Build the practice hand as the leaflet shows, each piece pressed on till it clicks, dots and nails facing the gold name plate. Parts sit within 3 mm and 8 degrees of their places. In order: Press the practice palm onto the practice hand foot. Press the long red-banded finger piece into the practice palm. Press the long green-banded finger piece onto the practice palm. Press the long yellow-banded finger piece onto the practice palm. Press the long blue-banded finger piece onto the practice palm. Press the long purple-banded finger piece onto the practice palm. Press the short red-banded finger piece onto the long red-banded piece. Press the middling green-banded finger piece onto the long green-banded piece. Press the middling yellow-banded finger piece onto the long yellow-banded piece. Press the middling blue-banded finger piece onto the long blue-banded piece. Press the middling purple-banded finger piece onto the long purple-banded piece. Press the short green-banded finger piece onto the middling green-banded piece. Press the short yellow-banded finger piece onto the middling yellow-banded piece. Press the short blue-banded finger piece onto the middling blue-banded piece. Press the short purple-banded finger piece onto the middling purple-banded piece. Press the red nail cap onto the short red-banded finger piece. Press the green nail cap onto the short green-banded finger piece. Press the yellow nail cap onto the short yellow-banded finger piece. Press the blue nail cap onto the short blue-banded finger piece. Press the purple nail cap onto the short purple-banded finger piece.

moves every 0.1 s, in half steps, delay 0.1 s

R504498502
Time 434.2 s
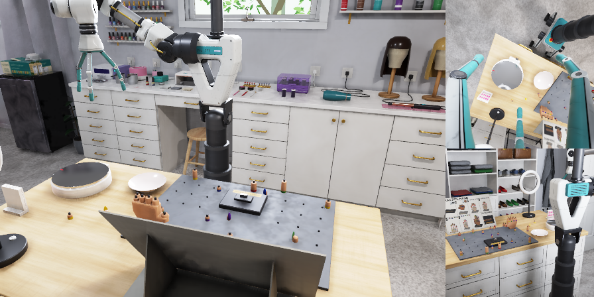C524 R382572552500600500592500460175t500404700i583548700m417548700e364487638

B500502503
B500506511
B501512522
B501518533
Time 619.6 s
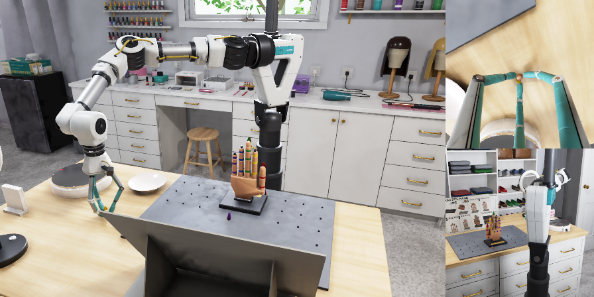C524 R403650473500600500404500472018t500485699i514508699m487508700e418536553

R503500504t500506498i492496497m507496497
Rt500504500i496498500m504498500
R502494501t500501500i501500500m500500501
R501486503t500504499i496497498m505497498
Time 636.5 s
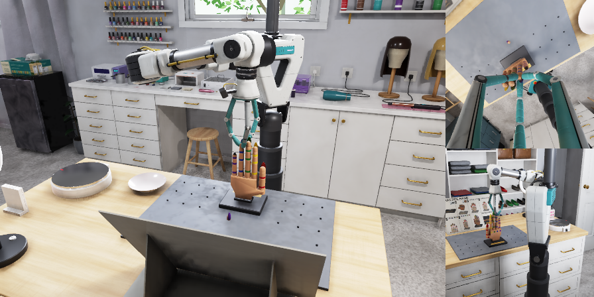C524 R513598486497600499487501599007t500490698i510506698m493504698e436544520

hold
R501516503
hold
R501512503t500509497i487492495m512493495
R501504503t500500501i500500501m500500501
R501498503t500499500i501500500m499500500
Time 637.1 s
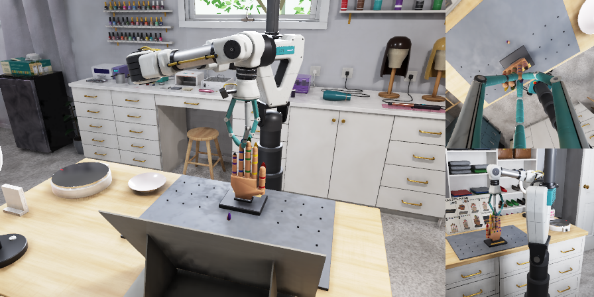C524 R513598486497600499487500599007t500490697i510506698m493504698e436544520

Rt500499500i501501500m499501500
Rt500498499i501501499m499501499
R502496505i501501500m498501500
R502484505t500498500
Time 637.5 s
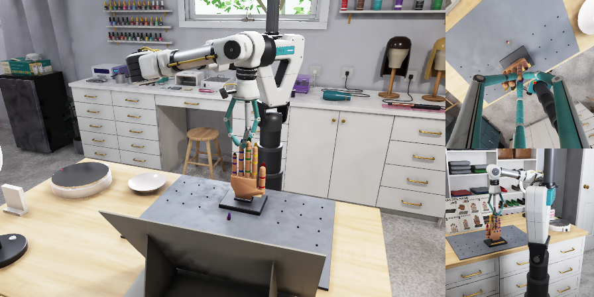C524 R513598486497600500487499599013t500487697i512508698m491506698e436544520

R501466503t500499500
R498440495500490500500t500499500i501500500m497502500
R493414483500474500500t500498502i502501501m496502501
R484410464501452498500t500497502m496502501
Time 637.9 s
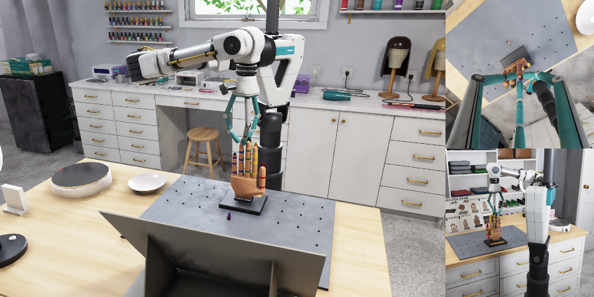C524 R513594486497600500486500599015t500486697i513508699m489507698e437544519

R474426443503432499500
R466466428503418499500t500497500i502501500m497501500
R463512425503408499500m498501500
R467554434501404498500t500497500i503501500m497501500
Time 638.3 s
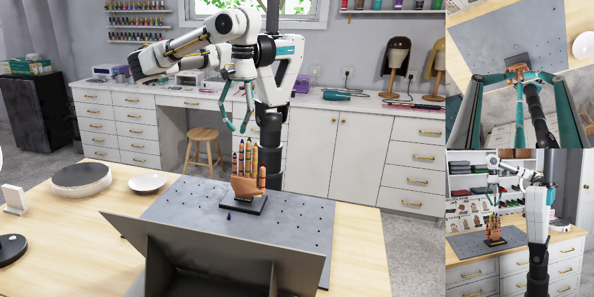C524 R508582476498600501449498586024t500482699i516509699m484509699e439543516

R473582445500402500500i502501500
R480598459498402499500
R484604468498402499500
R488608479499402497500
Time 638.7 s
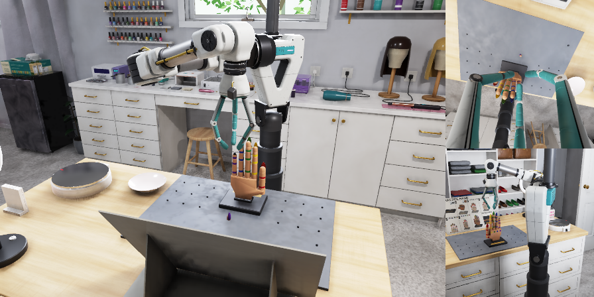C524 R504595467498600501412498547028t500479699i518510699m482510699e437545519

R491608482499402497500
R493610488499402497500
R495610491499402497500
R496612494499408497500
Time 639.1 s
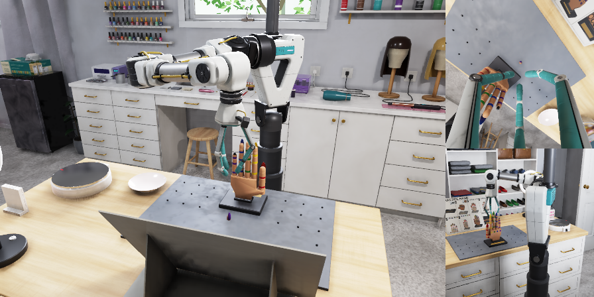C524 R502614463499600500400499494028t500479699i518510699m482510699e435548521

R497616496501418498500e498514504
R498610499498438499500
R499594502498460499500
R501568503498480499500
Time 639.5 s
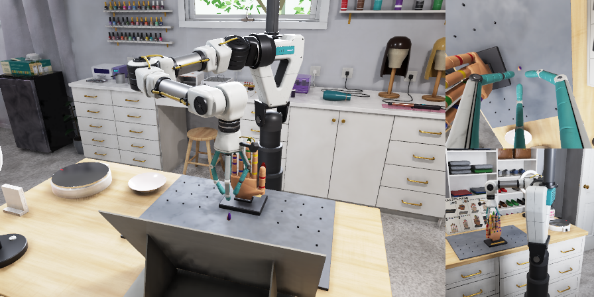C524 R502632462500600500412500452028t500479699i518510699m482510699e436550521

R503540504
R503518504
hold
hold
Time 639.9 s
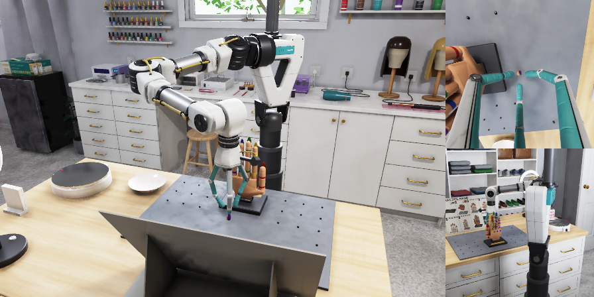C524 R502639462500600500415500447028t500479699i518510699m482510699e436552520

hold
R501512503500504500500
R501526503500506500500
R501540503
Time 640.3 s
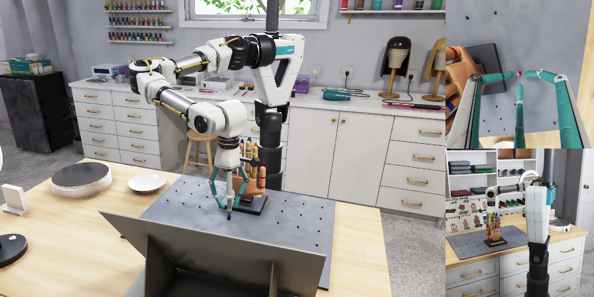C524 R502641462500600500414500449028t500479699i518510699m482510699e436552520

R501542503t500502500i498499500m502499500
R501536503t500508500i496498500m507497500
R500524504t500505500i496498500m508496500
R501512503t500504500i496498500m504498500
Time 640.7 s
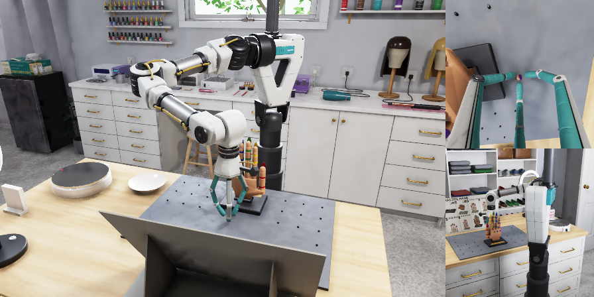C524 R502648462500600500414500450017t500486699i515509699m488507699e437554520

Rt500503500i496497500m503498500
Ri496497500
Rt500503499i496497499m505497499
R503494504t500507497i491495496m510494496
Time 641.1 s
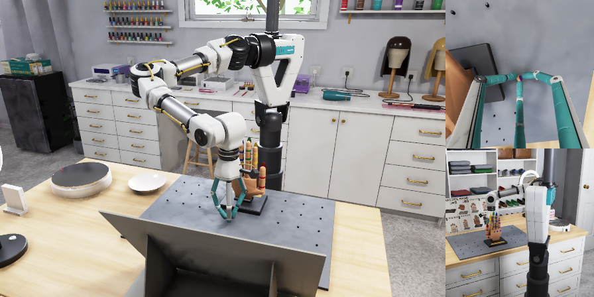C524 R502649462500600500414500450011t500488699i511506700m490506699e437554520

R503488504t500506498i493496497m508495497
R503474504
R501460503
R501446503
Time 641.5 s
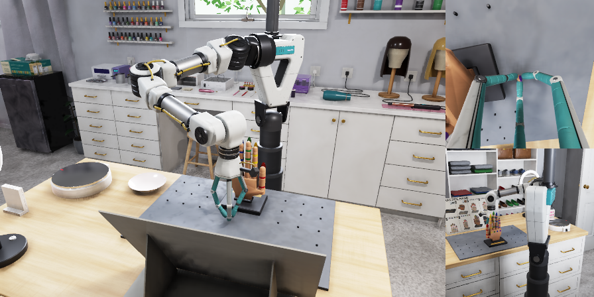C524 R502646462500600500414500450009t500489699i510505699m491505699e437553520

R501440503m508495497
R501452503i493496497
Rt500506498
hold
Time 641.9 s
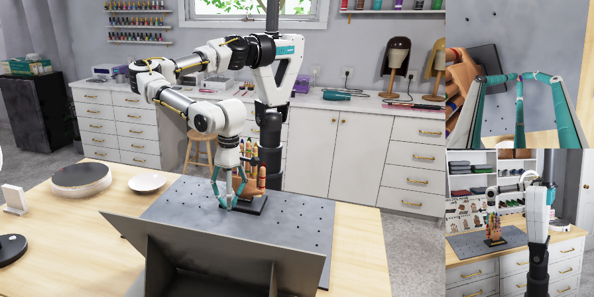C524 R502639462500600500414500450009t500489699i510505699m491505699e436552521

hold
Ri492496497m509494496
hold
R501482503500508500500t500507498i492495497
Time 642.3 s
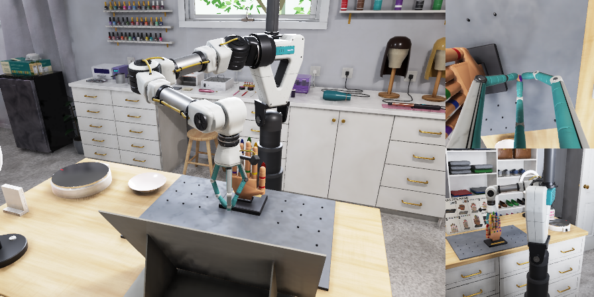C524 R502638462500600500414500450009t500489699i510505699m492505699e436551521

R503458504500522500500
R502436505500544500500i491495497
R503426508500566500500m509494496
R500430509500586500500
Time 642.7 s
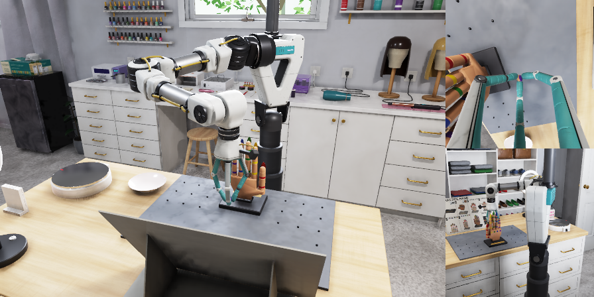C524 R502631463500600500405500467009t500489699i510505699m492505699e435550521

R501436507500596500500
R502442510502600501500
R504444511502600501500
R504446511501600503500
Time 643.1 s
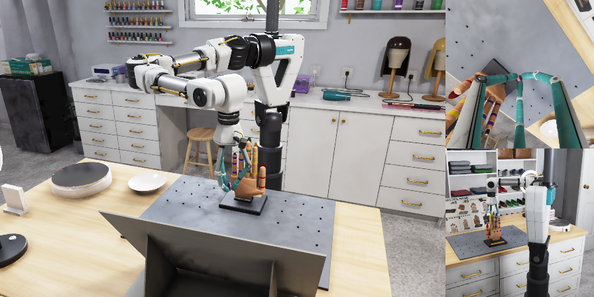C524 R502622463501600500401501514009t500489699i510505699m492505699e435548522

R504446511499600502500
R503446512499600502500
R504448515500600500500
R504446515500600500500
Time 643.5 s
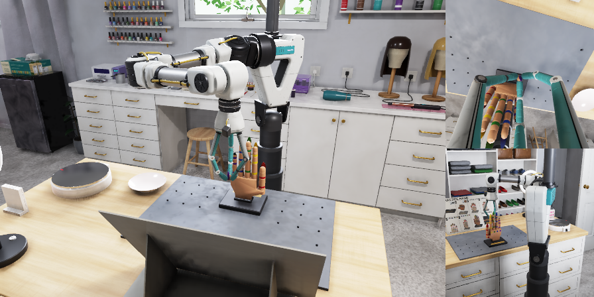C524 R502613465500600500429500570009t500489699i510505699m492505699e434547522

R505448518500600500500
R505448518500600500500e493484505
R505450522502602501500
R505450522502602501500
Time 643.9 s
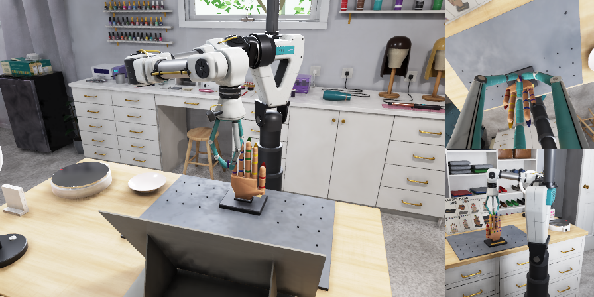C524 R503604467500600500478500597009t500489699i510505699m492505699e434545522

R506450525502602501500
R506450525500600500500
R506452529500600500500
R506456534500600500500
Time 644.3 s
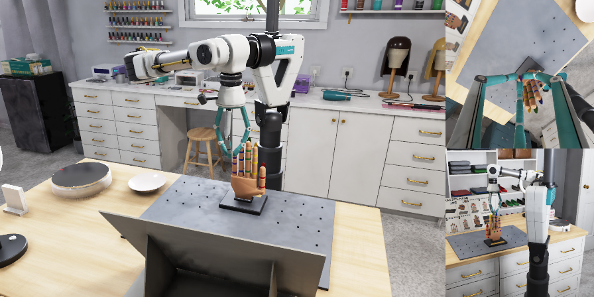C524 R503598471500600500527500596009t500489699i510505699m492505699e434544522

R507458537500600500500
R508462539502600501500
R511464543502600501500
R512474545502602501500
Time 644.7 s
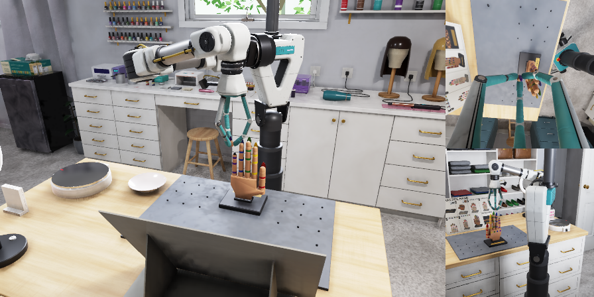C524 R504591477500600500579500562009t500489699i510505699m492505699e433542523

R512484550502602501500
R511504552500600500500
R511528552500598500500
R508550544500582500500
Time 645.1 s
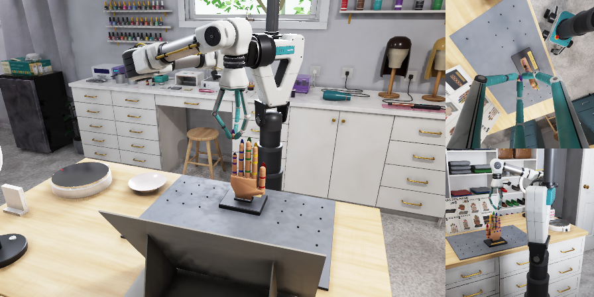C524 R506591485500600500600500510009t500489699i510505699m492505699e431542526

R506562529502558501500
R503556517502532501500
R503538508
R503518504
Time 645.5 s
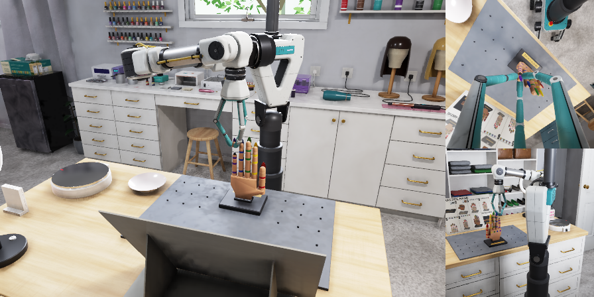C524 R507600488499600501599501484009t500489699i510505699m492505699e430542528

Ri491494496m508493496
R503500504498500499500
hold
hold
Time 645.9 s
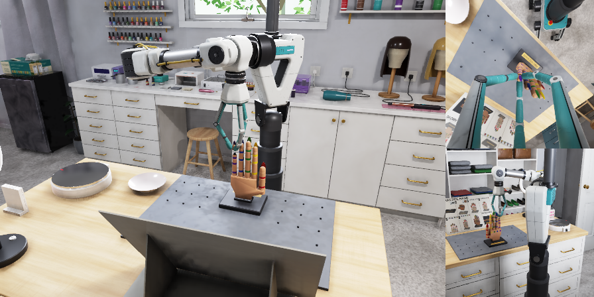C524 R507601488500600500599500483009t500488699i510505699m491504699e430542528

hold
R504502502497500501500
R506506501493500501500
R506510501
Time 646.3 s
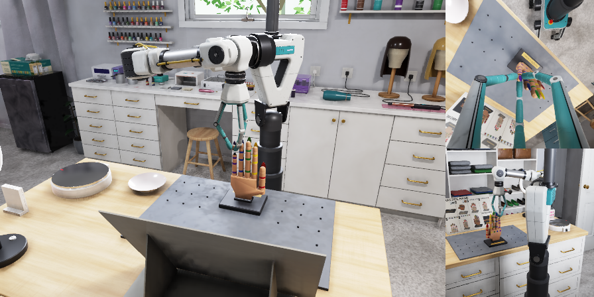C524 R507602488500600499599500483009t500488699i510505699m491504699e430542528

R505512503
R504510502
R501508503
R501504503
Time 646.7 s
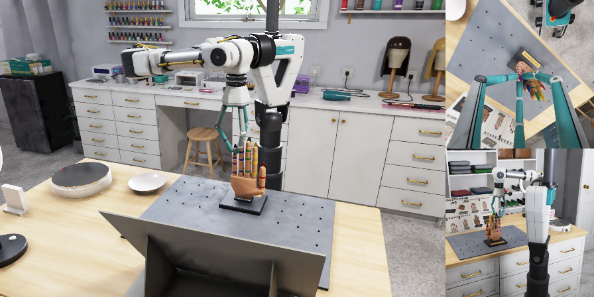C524 R507604487499600497599500483009t500488699i510505699m491504698e429542529

Rt500508497i492494497m509495497
hold
hold
R503500504t500510496i489493495m511492495
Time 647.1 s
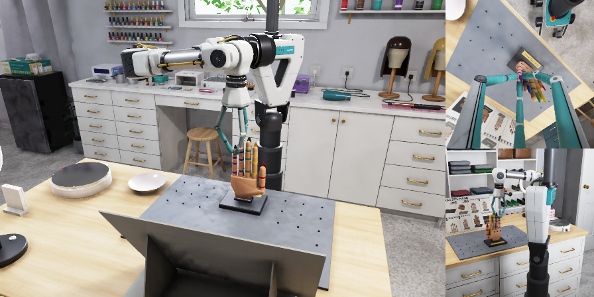C524 R507604488499600497599500483009t500489699i510505699m492505699e429542529

R503502504t500516494i481488491m519487491
R503510504t500519493i477486489m523485489
R504518502
hold
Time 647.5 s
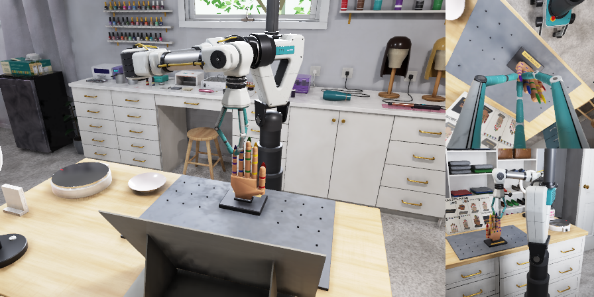C524 R507605488499600497599500483007t500489698i509505698m492504698e429542529

hold
hold
R501504503t500514495i484490493m517489492
R501500503t500505498i494497498m506496498
R501498503t500499500i501500500m499500500
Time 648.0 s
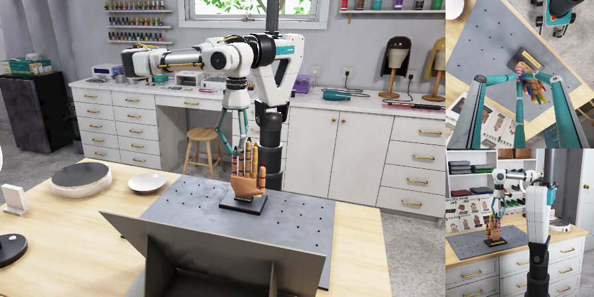C524 R507605488499600497599500483007t500489698i509504698m492504698e429542529

Rt500499500i501501500m499501500
R501498503t500499500i501501500m499501500
R503494504t500498500i501501500m498501500
R503474504t500498500i502501500
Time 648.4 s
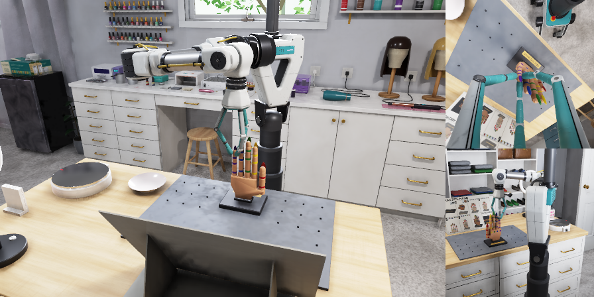C524 R507606487499600497599500483012t500487698i511506698m490506699e429542529

R503450504500498500500
R505416504500492500500m497502500
R508390506500484500500t500497501i503502501m495503501
R515376510502472501500t500491501i508505501m490506501e523492466
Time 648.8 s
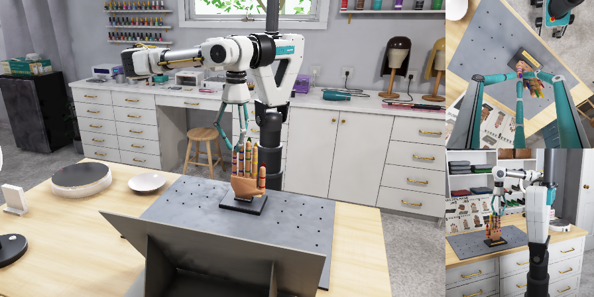C524 R507599487500600497599500485016t500485698i513507698m488506699e430542528

R525374512502462501500t500496501i504503501m496502501e533492454
R538388518501456503500t500494500i506504501m494503500e542492445
R547404522501456503500t500490500i508505500m492505500
R560420528502458501500t500495500i504502500m496502500
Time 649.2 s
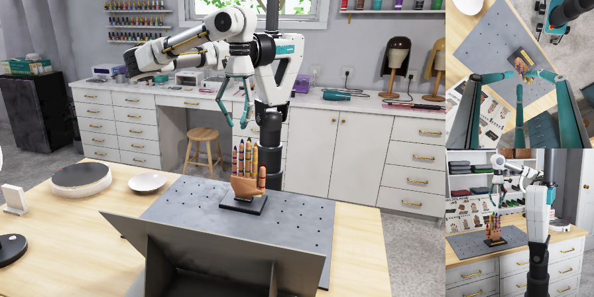C524 R512578489500600497600500506034t500476700i521512700m479511700e438541518

R577434534504456502500t500494500i505503500m495503500
R594452540504452502500t500491500i508505500m492505500e555442449
R608474547502450501500t500486500i513508500m487508500e561436451
R612500549502450501500t500484500i515509500m486509500e560440458
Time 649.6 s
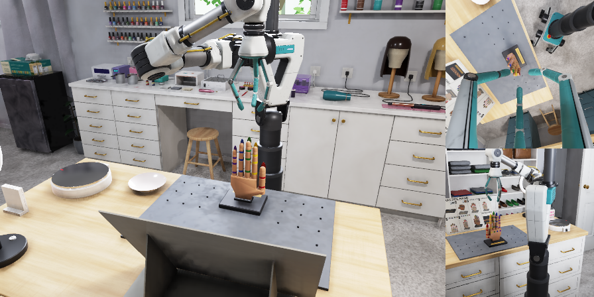C524 R524568494500600499595501531057t500464700i530517700m470517700e448533508

R611522551503452499500t500484500i515509500m485509500e556452462
R597538547503460499500t500487500i512507500m488507500
R578544537501472498500
R554540526
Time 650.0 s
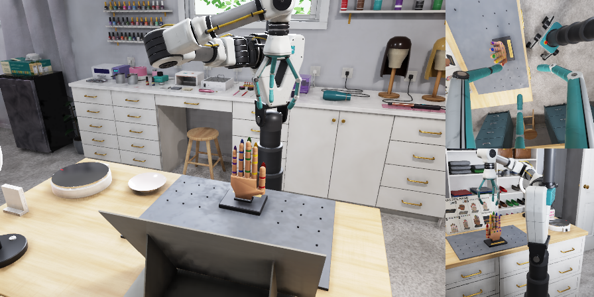C524 R540571501499600500585501553094t500446700i546527700m454527700e457527502

R530526516
R511510510501498498500
R504502506
hold
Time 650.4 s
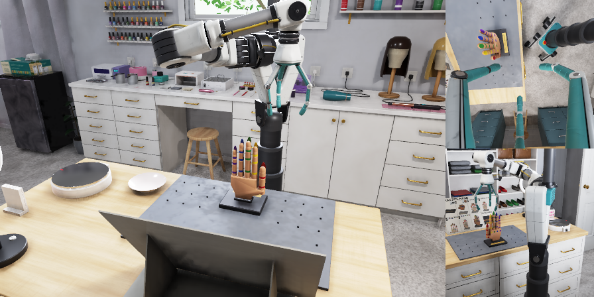C524 R546576504500600500581500558100t500444700i549528700m451529700e462527499

hold
hold
hold
hold
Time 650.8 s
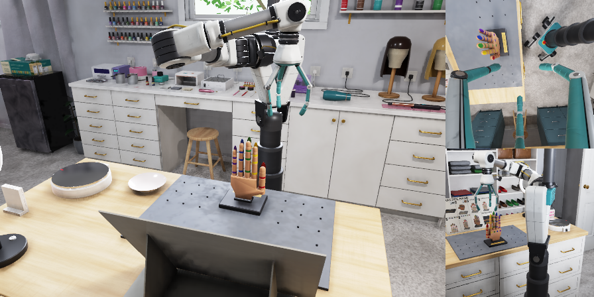C524 R546576504500600500581500558100t500444700i549528700m451529700e462527499

hold
hold
hold
hold
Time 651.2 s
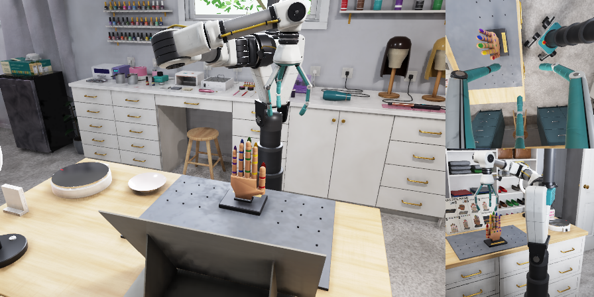C524 R546576504500600500581500558100t500444700i549528700m451529700e462527499

done
